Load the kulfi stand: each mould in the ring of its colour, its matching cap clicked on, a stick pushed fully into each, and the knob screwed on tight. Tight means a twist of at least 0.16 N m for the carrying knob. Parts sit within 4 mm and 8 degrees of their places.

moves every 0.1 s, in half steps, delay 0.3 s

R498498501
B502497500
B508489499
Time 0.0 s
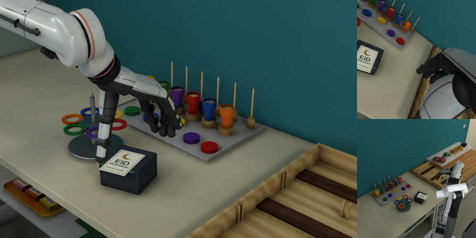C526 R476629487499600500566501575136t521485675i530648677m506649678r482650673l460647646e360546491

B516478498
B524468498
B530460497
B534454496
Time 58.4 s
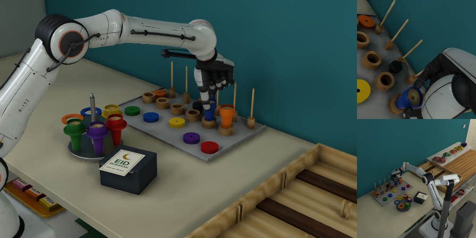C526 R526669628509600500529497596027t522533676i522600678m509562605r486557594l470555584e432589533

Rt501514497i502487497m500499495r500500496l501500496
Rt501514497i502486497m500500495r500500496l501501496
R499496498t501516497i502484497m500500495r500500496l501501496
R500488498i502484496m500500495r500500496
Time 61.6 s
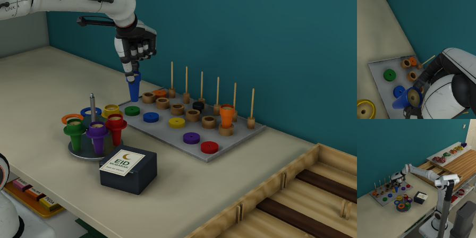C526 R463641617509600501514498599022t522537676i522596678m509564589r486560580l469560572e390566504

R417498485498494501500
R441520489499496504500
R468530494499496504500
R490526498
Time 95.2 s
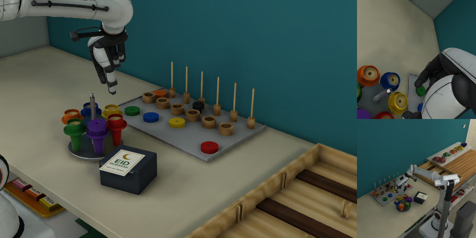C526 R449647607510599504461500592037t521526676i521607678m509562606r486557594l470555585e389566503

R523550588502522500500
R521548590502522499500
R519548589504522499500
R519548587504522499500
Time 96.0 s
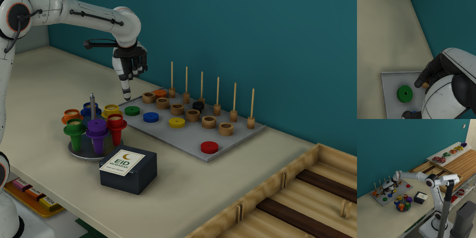C526 R459668645508600499493501600037t521526676i521607678m509562606r486557594l470555585e406575530

R501516504
hold
R500502498502500500500
hold
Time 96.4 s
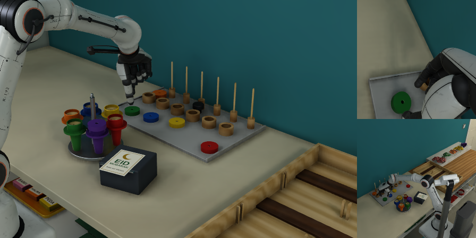C526 R460675653508600499499501600037t521526676i521607678m509562606r486557594l470555585e408578536

hold
hold
R499508496t501498500i500502500
R499518496
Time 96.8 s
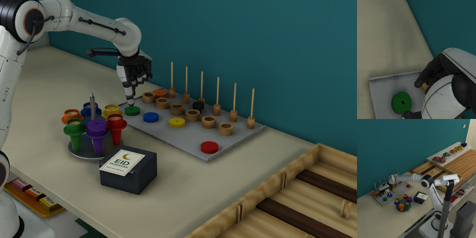C526 R461676653508600500500500600037t521526676i521607678m509562606r486557594l470555585e408578536

R499536496
R499546498
R499540498
R500526498
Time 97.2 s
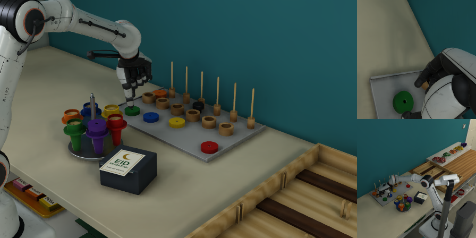C526 R460679653508600500499500600039t522524676i521608678m509562606r486557594l470555585e408579537

R500510498502502499500
hold
hold
hold
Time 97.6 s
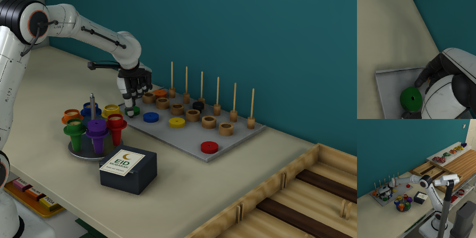C526 R460687653508600500499500600040t522524676i521609678m509562606r486557594l470555585e410581538

Rt500506500i500495500
Rt500512500i500490500
Rt500502500i500497500
Rt501507499i501495499m500500498r500500499l500500499
Rt501514497i501487497m500499495r500500496l500500497
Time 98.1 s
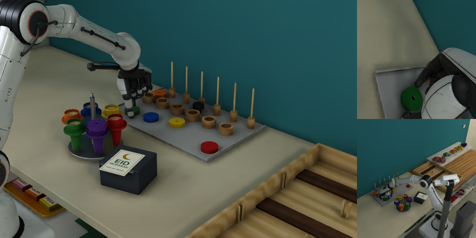C526 R460687653509600500500500600038t521525676i521606678m509562606r486557594l470555585e409580538

Rt502525495i502478495l501500496
R500498498t502525495i502478495m500500495r500500496l501501496
R500492498m500500495r500500496l501501496
R500480498i503478495r500500496l501501496
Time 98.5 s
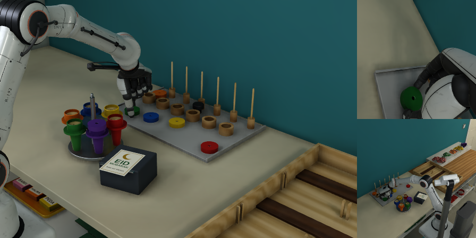C526 R460687653509600500500500600029t521531676i522601677m509562604r486557593l470555583e409580538

R499466496m500500496r500501496
R499466496m500500496r500501496l500501497
R499474498
R500484500m500500496r500501496l500501497
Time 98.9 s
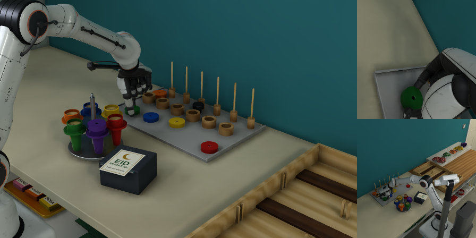C526 R460686653509600500500500600027t521533676i521600677m509561597r486557587l470556578e409580538

hold
R499498498m500501497r499501497l500501498
hold
Rm500502498r499502498l500501499
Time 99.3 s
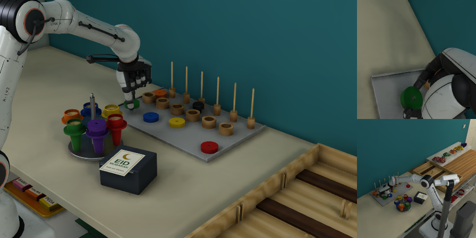C526 R460680653509600501500499600027t521533676i522600677m509562593r486558583l470558575e408579536

R499492498
R499482496500498500500
R494468484500494500500
R485458463500490500500
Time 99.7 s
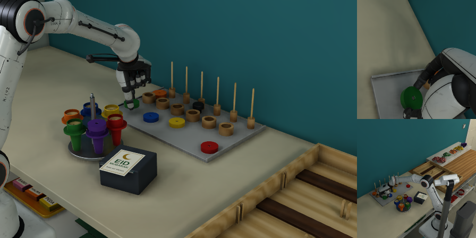C526 R460680653509600500500500600028t521533676i522600677m509564589r486560580l469559573e408579536

R473446442500484500500
R469438426500480502500
R465434419498478501500
R461432418498476501500
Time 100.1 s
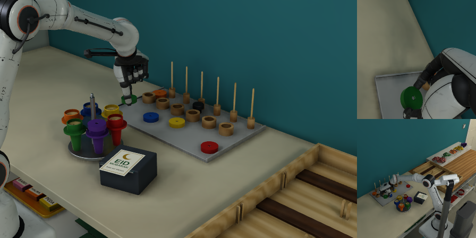C526 R457671646509600501493499600028t521533676i522600677m509564589r486560580l469559573e404574529

R460434420498476501500
R462440422497476503500
R460442422495476503500
R458438419495476503500
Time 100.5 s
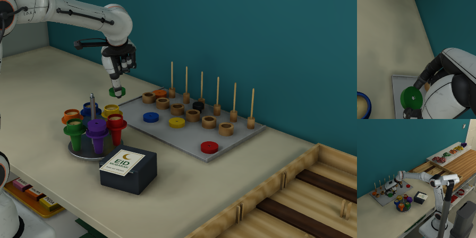C526 R449659631509599504478498597028t521533676i522600677m509564589r486560580l469559573e398569517

R459438417495476503500
R459440417495476503500
R456440419495476503500
R456440423495476503500
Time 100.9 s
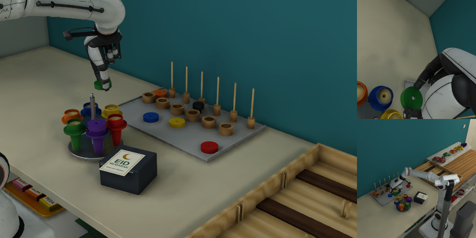C526 R440646615509599505461499592028t521533676i522600677m509564589r486560580l469559572e389566503

R456448421495476503500
R455460416495476503500
R463488427495478503500
R476530449495484503500
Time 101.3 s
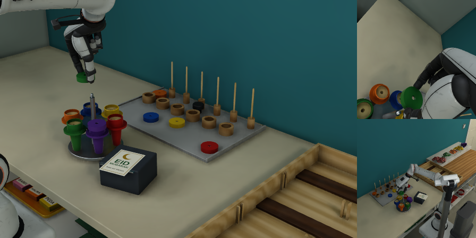C526 R430633598508599507445499583028t521533676i522600677m509564589r486560580l469559572e379566492

R489562470495490505500
R497574487495496503500
R503574497
R504570501
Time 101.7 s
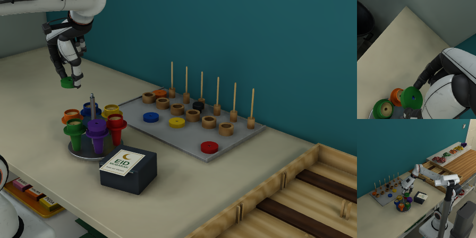C526 R423634584507599508434499575028t521533676i522600677m509564589r486560580l469559572e370568484

R503558503t504524494r500502499
R502540500
R500520498
R500506498
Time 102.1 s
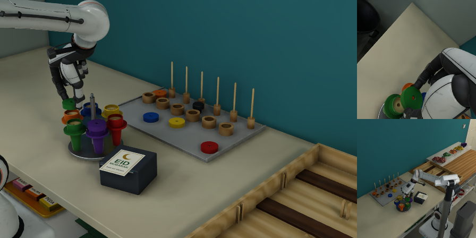C526 R423650583506600505433500574028t521533676i522600677m509564589r486560580l469559572e372568486

hold
hold
R500510498
R500522498
R500534500
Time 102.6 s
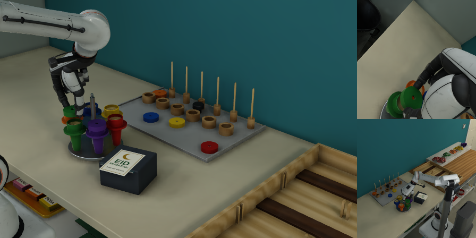C526 R424654584506600506433500574028t522533676i522600677m509564589r486561579l469559572e373567487

R502540500500500500500
R500536500t502523495
R502528499
R500520498
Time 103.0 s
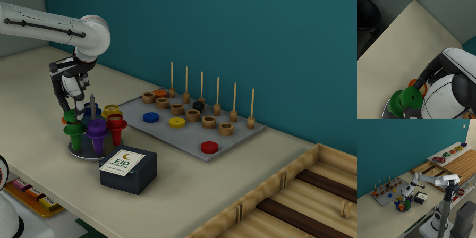C526 R424659584506600506433500574028t522533676i522600677m509564589r486561579l469559572e374567488

R500522500
R502522500
R502518500
R502506500
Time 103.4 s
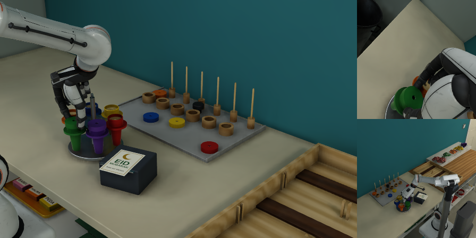C526 R424664584506600506433500575028t521533676i522600677m509564589r486561579l469559572e376567489

R502494499
R500484500
R500478500
R500484498
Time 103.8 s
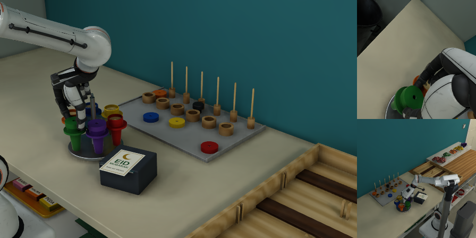C526 R424665584506600506433500574028t522533676i522600677m509564589r486561579l469559572e376567490

R500492498
hold
hold
R500504498
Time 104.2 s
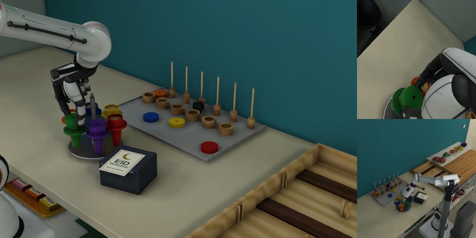C526 R424662584506600506433500574028t522533676i522600677m509564589r486561579l469559572e375567489

R500510498
R499514498
R499512498502500500500
R500508498
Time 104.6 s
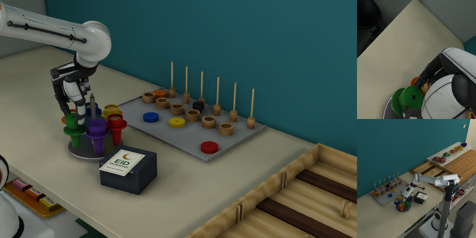C526 R424662584506600506433500574028t522533676i522600677m509564589r486561579l469559572e375567489

R500502498
hold
hold
hold
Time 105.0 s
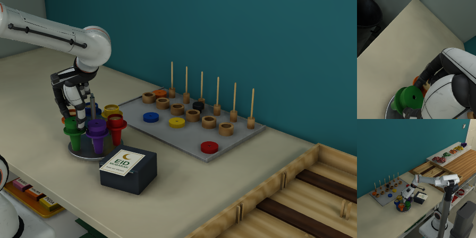C526 R424665584506600506433499574028t522533676i522600677m509564589r486561579l469559572e376567489

hold
R500500500
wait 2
Rt501512498i501489498
Rt500501500i500499500
Rt500499500i500501500
Rt500499500i500502500
Rt500498500i500502500
Rt500498500i500502500
Rt500496500i500503500
Ri500501500m500500501r500500501l500500501
Rt500497500i500502500m500499507r500499502l500499502
Rm500497510r500497509l501497507
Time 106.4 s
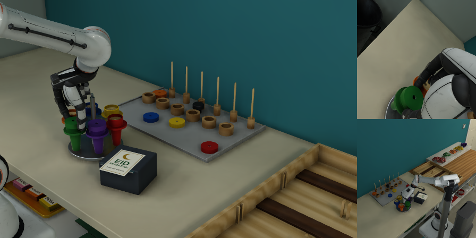C526 R424665584506600506433499574033t522529677i522603677m509564589r486561579l469559572e376567489

Rm500498511r500498505l501498505
Ri500501501m499500508r500498509l501498508
Rm499501506r500499507l501499506
Ri500501500
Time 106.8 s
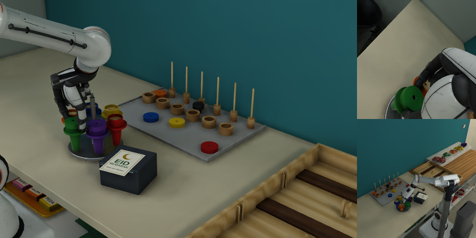C526 R424665584506600506433499574036t522526677i522606677m509561597r486559585l469557577e376567489

Rm500500502
R500494498r500500501l500500501
R500482498t499500500m500500501
R500460498
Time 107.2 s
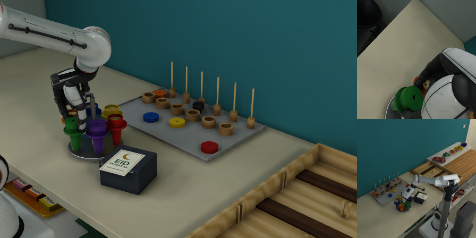C526 R424665584506600506433499574037t522526677i522607678m508562604r486558593l470555584e376567489

R502438499
R507418498
R513402499500504502500
R534414502498512501500
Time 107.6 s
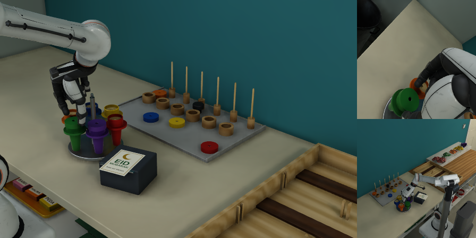C526 R424657584506600507433499574038t521526677i522607678m508562605r486558593l469555585e374567487

R569446505498524501500
R595488507498530501500
R603520509500532500500
R603538507500534498500
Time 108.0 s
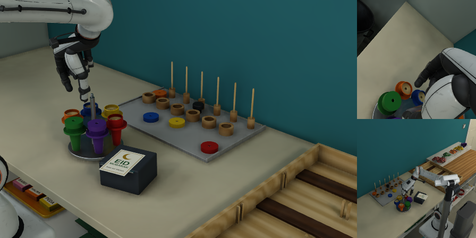C526 R429640584506600506438499578038t521526677i522607678m508562605r486558593l469555585e372567487

R602542505500534498500
R602542505500534498500
R604542506499534496500
R604540504499534496500
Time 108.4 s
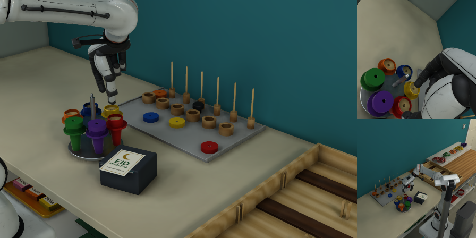C526 R452645585506600504459499591038t521526677i522607678m508562605r486558593l469555585e380566495

R600538505501534496500
R602536503501534494500
R605536502501534494500
R607538502501534496500
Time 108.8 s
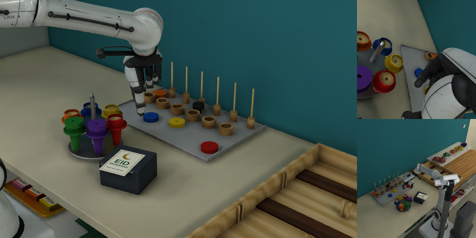C526 R477655587506600501487500599038t521526677i522607678m508562605r486558593l469555585e394567503

R603540507501534496500
R603542509501534494500
R603542507501534494500
R597540506501532494500
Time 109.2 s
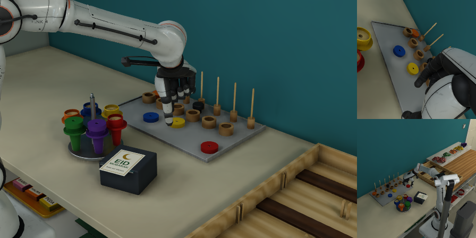C526 R497662587506600499509501600038t521526677i522607678m508562605r486558593l469555585e404569507

R581540506501526494500
R555534503500518494500
R527528501499510496500
R507518498501504496500
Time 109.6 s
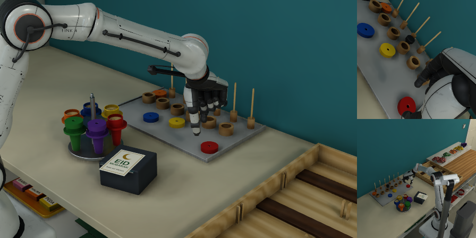C526 R521672589506600497534501594038t521526677i522607678m508562605r486558593l469555585e420576515

hold
R498500500
hold
hold
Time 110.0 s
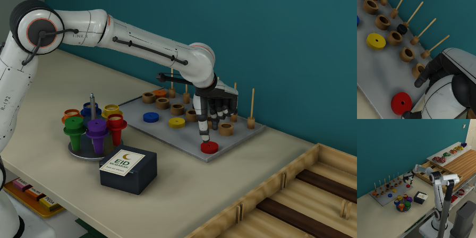C526 R525676589507600497538501592038t521526677i522607678m508562605r486558593l469555585e423577516

hold
R499510498t500498500i499501500
R499522496
R499538496i500501500
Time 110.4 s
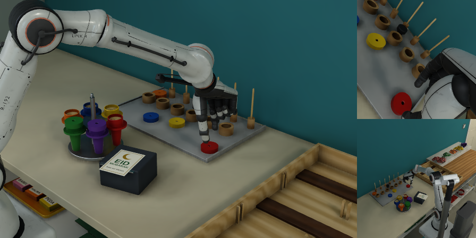C526 R525676589507600497538500592038t521526677i522607678m508562605r486558593l469555585e423577516

R497546497
R497542497
R499526498
R499510498
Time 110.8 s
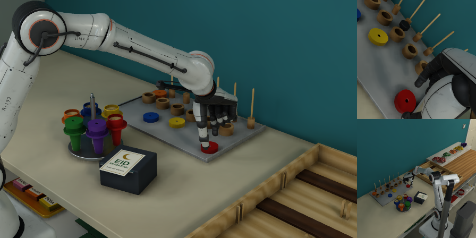C526 R525683589507600497538500592040t521524677i521608678m508562605r486558593l469555585e424578516

hold
hold
Rt500506500i500495500
Rt500512500i500490500
R496502499t500506500i500496500
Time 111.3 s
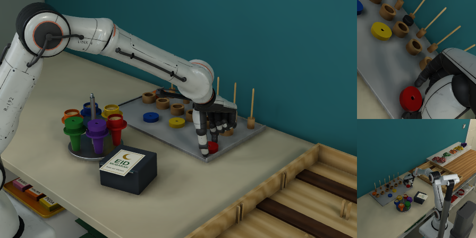C526 R525687588507600496538501592040t521524676i522608678m508562605r486558593l469555585e426579517

R498498500t501516498i501487498m500500496r500500497l501501497
R498486500t502523495i502479495m500500495r500500496l501501496
R500470498t503524494i503476494r500500496
R500464498t503523494i503476494m500500495r500500496l501501496
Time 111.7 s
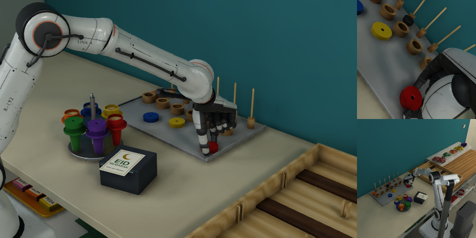C526 R525687588507600496538501592030t521531677i522602678m509562605r486558593l470556584e426579517

R499474498m500500496r500500496
R498484500t502522495i503475494m500500496r500501496l501501497
Rm501500496r500501496l500501497
hold
